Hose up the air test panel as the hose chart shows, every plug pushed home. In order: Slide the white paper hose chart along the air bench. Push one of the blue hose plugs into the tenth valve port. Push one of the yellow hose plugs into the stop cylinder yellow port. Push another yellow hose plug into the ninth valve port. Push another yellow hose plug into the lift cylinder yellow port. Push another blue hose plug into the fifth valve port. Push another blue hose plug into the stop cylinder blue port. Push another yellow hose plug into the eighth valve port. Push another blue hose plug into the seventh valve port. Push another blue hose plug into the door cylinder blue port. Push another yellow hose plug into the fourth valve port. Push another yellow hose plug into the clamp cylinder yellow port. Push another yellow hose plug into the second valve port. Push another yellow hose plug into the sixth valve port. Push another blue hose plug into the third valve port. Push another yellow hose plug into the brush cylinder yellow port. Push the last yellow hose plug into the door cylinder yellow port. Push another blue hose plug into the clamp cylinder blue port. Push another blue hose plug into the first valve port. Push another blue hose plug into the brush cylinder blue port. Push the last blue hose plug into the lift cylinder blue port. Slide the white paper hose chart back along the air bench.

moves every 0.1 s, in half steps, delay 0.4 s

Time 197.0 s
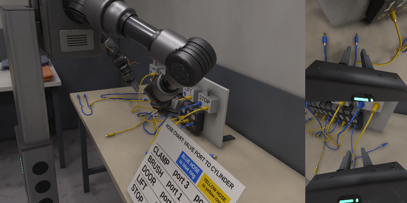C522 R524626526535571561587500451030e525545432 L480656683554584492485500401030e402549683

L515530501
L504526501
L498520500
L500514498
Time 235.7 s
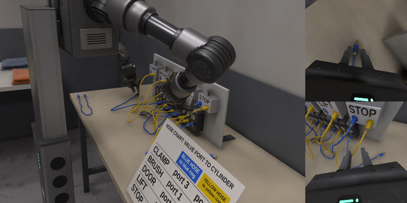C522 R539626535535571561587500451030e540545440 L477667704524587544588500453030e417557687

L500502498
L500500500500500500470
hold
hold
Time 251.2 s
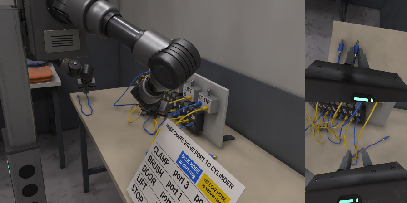C522 R513626520535571562587500451030e514545425 L395661690482579559595500530013e338585642

L593438436500542500500
L598448428498544500500
L604454423498546500500e555528497
L606462420500546498500e562532491
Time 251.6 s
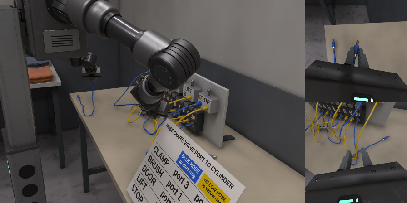C522 R513626520535571562587500451030e514545425 L412641681496579562600500506013e337581646

L608468422500546498500e564534484
L609470426498548500500
L612472427500548500500
L613480431500548498500
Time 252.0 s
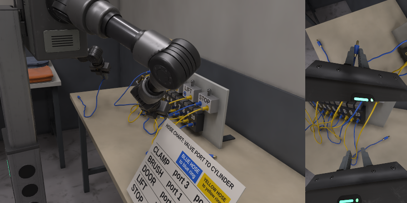C522 R513626520535571562587500451030e514545426 L433630665517579559596500473013e347583649

L615490441500548500500
L621508456500546500500
L623524480500544498500
L611550506500538498500
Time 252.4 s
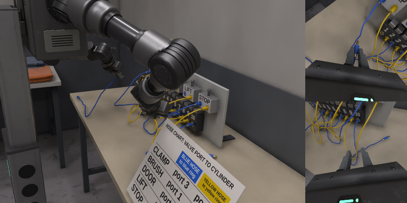C522 R513626520535571562587500451030e514545426 L457624649536579550580500441013e362591644

L591574525500530498500
L563594548500522500500
L539604556498514500500
L522592554500508498500
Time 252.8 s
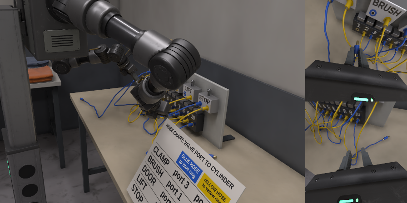C522 R513626520535571562587500451030e514545426 L484627641551579534556500417013e379600631

L513574546500504498500
L509552537
L509534527
L502518516
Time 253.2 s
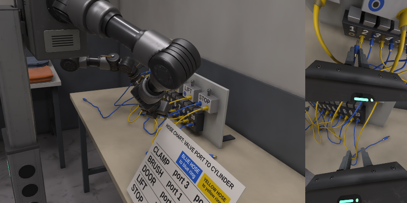C522 R513626520535571561587500451030e514545426 L497647651555579526543500410013e389597635

hold
hold
L499500502
hold
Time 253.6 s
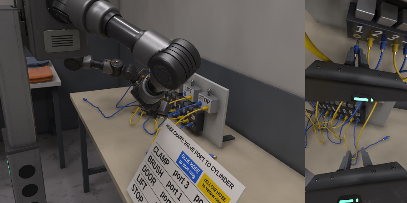C522 R513626520535571562587500451030e514545426 L500657657556579526542500409013e394595635

hold
hold
L500502502
hold
hold
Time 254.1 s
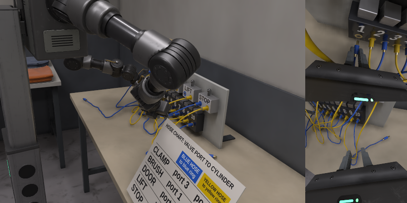C522 R513626520535571562587500451030e514545426 L499657657556579526542500409013e394595636

hold
hold
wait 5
L502500501
L507498504
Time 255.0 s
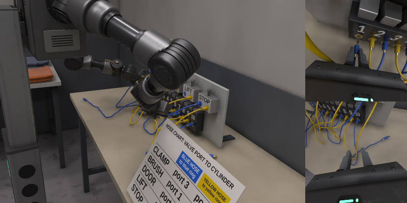C522 R513626520535571562587500451030e514545426 L499658658556579526542500409013e394595636

L512498505
L512500505
L509500504
L509500504
L512500505
L512500505
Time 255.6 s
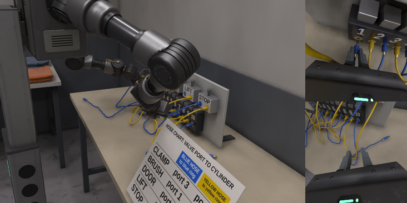C522 R513626520535571562587500451030e514545426 L501657658556579526542500409013e396595636

L512500505
L510500506
L512500507
L514500507
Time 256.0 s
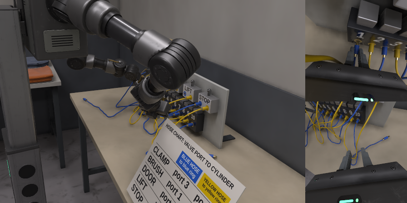C522 R513626520535571562587500451030e514545426 L503658659556579526542500409013e398594635

L514500507
L516500508
L519500510
L521500509
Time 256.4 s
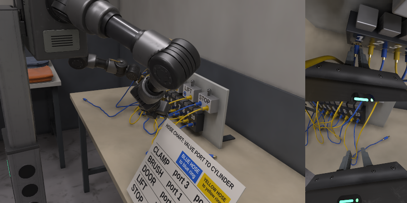C522 R513626520535571562587500451030e514545426 L505658660556579526542500409013e400593635

L518500508
hold
hold
hold
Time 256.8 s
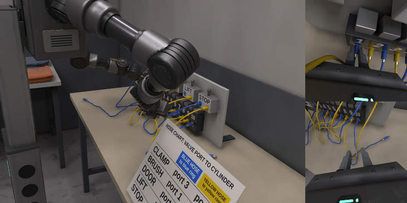C522 R513626520535571562587500451030e514545426 L506658661555579526542500409013e403593635

L512500505
L505502503
L504502501
hold
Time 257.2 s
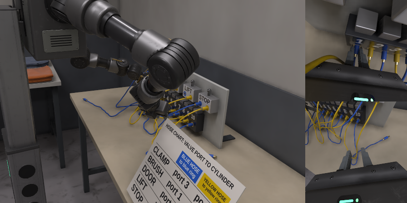C522 R513626520535571562587499451030e514545426 L506658661555579526542500409013e404592635

hold
L500500500500500500500
hold
hold
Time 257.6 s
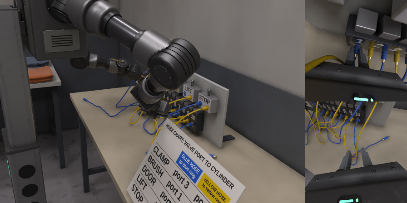C522 R513626520535571562587500451030e514545425 L506658661556579526542500409013e402593635

hold
L500498500500500500500
hold
hold
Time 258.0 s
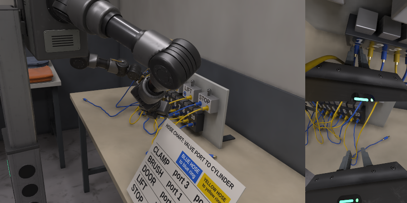C522 R513626520535571562587500451030e514545425 L506658661556579526543500410013e402593635

hold
L498500500500500500517
hold
hold
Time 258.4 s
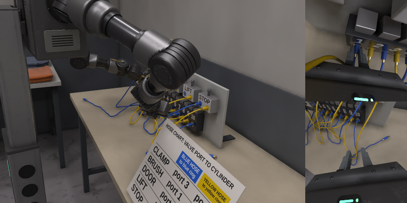C522 R513626520535571562587500451030e514545425 L506658661556579526543500410013e402593635

hold
L498496499
L488480495
L477462491500498502500
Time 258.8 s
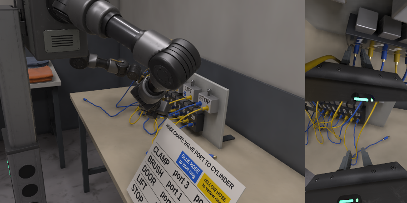C522 R513626520535571562587500451030e514545426 L506658661556579527543500410030e402593635

L456438482499490502500
L438422474499484502500
L421420472499478502500
L413428474499472502500
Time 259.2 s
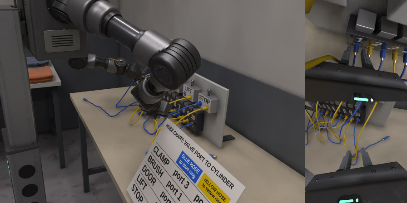C522 R513626520535571562587500451030e514545426 L504655660556579527543500410030e400593636

L402438479499466502500
L395450483499464502500
R500498500 L388464489499462502500
L381474494499458504500
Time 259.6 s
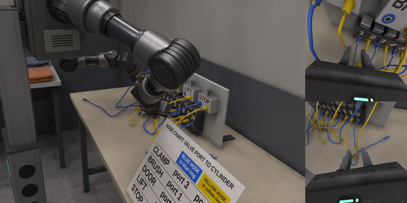C522 R513626520535571562587500451030e514545426 L490638655551580533555499417030e387597635

L376482500497456505500e429472538
L371488503497454503500e427472528
L371494505497452503500
L373496511497448503500
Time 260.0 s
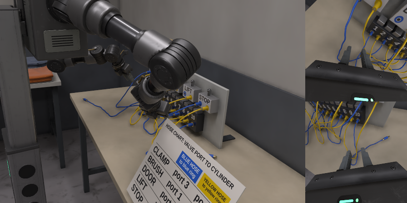C522 R513626520535571562587500451030e514545425 L467628651539580545576499435030e371598634

L374500525497442503500
L378504540497440503500
L390510556494438501500
L401516566494436501500
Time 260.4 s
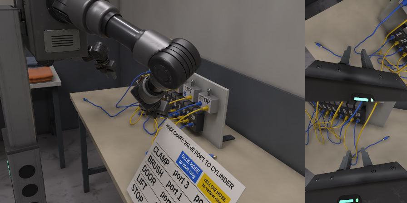C522 R513626520535571562587500451030e514545425 L439625652521582553594499465030e355592641

L414530562496436501500
L425548556498436500500
L436574543498440500500
L449592527498448499500
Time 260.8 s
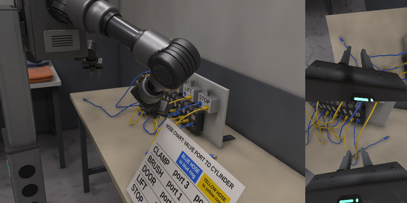C522 R513626520535571562587500451030e514545425 L415627662496585553600499509030e341588640

L466590513498462499500
L484576502500476500500
L494558499500486500500
L498538500500494500500
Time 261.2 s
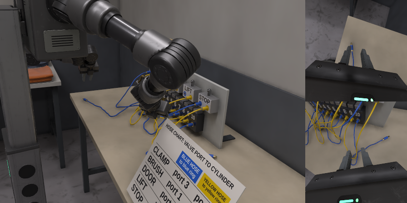C522 R513626520535571562587500451030e514545425 L400639673474586543585500552030e338590634

L500520498
hold
hold
hold
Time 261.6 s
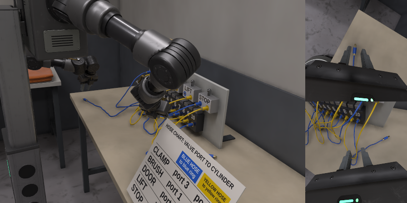C522 R513626520535571562587500451030e514545425 L396654674467587538575500566030e342594629

L502526500500492500500
L506552499500484500500
L504560499
L500556500
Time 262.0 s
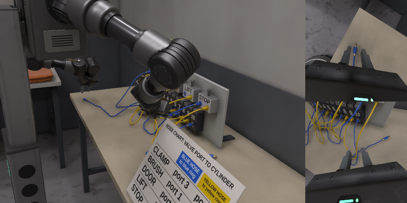C522 R513626520535571562587500451030e514545425 L396656674467586538575500566030e342595629

L500538498
L500518498500500498500
L500506500
hold
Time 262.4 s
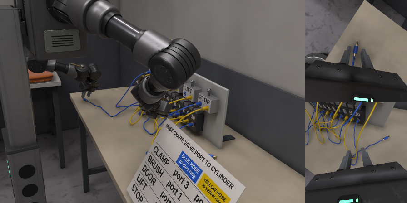C522 R513626520535571562587500451030e514545425 L397667674464586535570500571030e347597627

hold
L502500500500500500470
hold
hold
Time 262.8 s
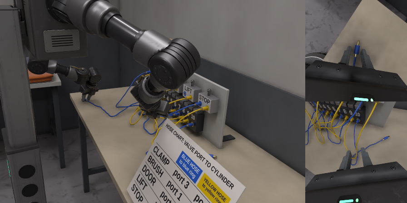C522 R513626520535571562587500451030e514545425 L397670674465587535570500571030e349599625

hold
hold
hold
L508474498500504500500
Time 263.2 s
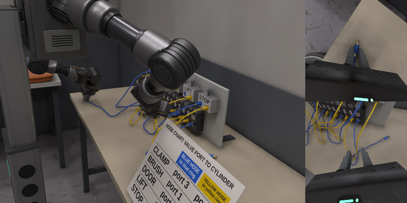C522 R513626520535571562587500451030e514545425 L397670674465587535570500571014e349599625

L519446495500512500500
L547426488500526500500
L574418482500538500500
L592422479500544500500
L599432477500550502500
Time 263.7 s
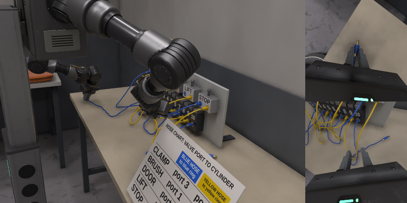C522 R513626520535571562587500451030e514545425 L398667673466587536572500569014e349598626

L600440473500552500500
L604440470498552500500
L605440466498554500500
L606442463500554500500
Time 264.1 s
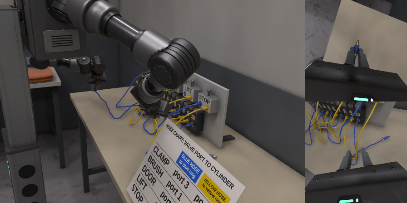C522 R513626520535571562587500451030e514545425 L415650669478587545589500545014e350594634

L609442465500554498500
L607444467500554498500
L607444465500556500500
L605444466500554500500
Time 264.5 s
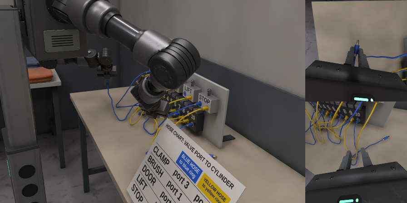C522 R513626520535571562587500451030e514545425 L440635661499586550600501501014e364595638

L601448467500554498500
L598454472500552498500
L593464477500550500500
L589476484502548500500
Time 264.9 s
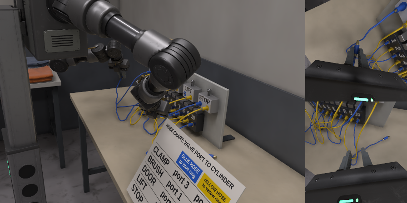C522 R513626520535571562587500451030e514545425 L461624655517587547594501465014e375598635

L584494491502548500500
L580512497500548500500
L569532504500540500500
L558544508500530500500
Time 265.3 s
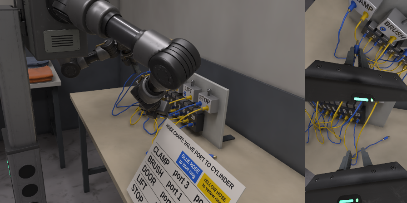C522 R513626520535571562587500451030e514545425 L482615649534587536573500432014e392602622

L538540511501518498500
L523532509501510498500
L508518506500504500500
hold
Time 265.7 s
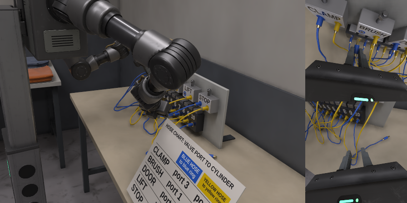C522 R513626520535571562587500451030e514545425 L499620648543587524548500412014e407601609

hold
hold
hold
hold
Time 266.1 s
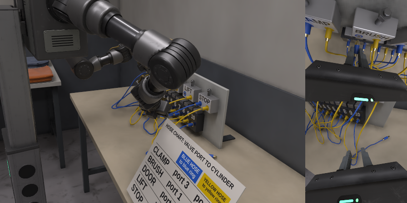C522 R513626520535571562587500451030e514545425 L503625650545587521542500409014e411600608

L503500503
L505500505
L508500506
L510500506
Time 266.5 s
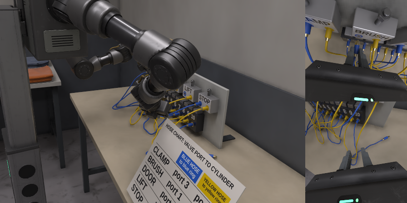C522 R513626520535571562587500451030e514545425 L503625650545587521542500409014e411600608

L509500504
L507500504
L508500506
L510500506
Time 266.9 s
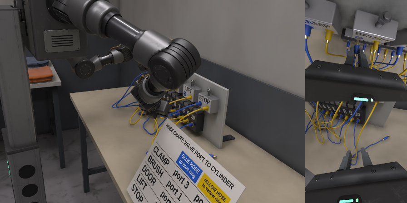C522 R513626520535571562587500451030e514545425 L505625651545587521542500409014e412599609

L512500505
L515500509
L513502509
L513502509
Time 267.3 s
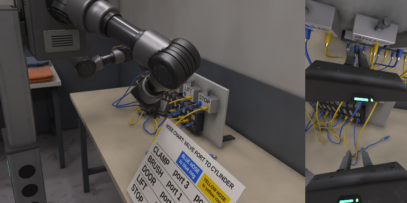C522 R513626520535571562587500451030e514545425 L506625652545587520542500409014e413599610

L513502509
L515502511
L519502512
hold
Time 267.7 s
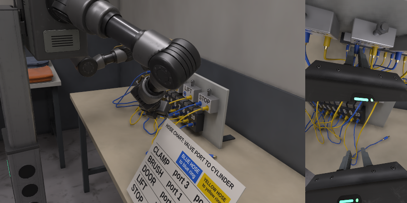C522 R513626520535571562587500451030e514545425 L508625652545587520541500409014e416597611

L513502509
L515502509
hold
hold
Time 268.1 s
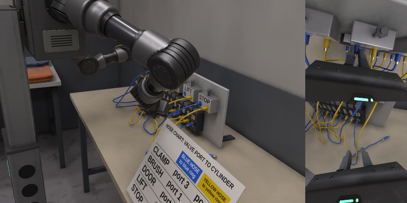C522 R513625520535571562587500451030e514545425 L510625653544588520541500409014e417596612

L508502506
L500502502
L499502502
L497502503
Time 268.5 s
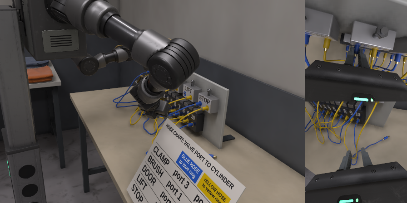C522 R513625520535570562587500451030e514545425 L510625653544588520542500409014e417596612

hold
L499502502
R500500502 L499502502500500500516
R507510504500512500500
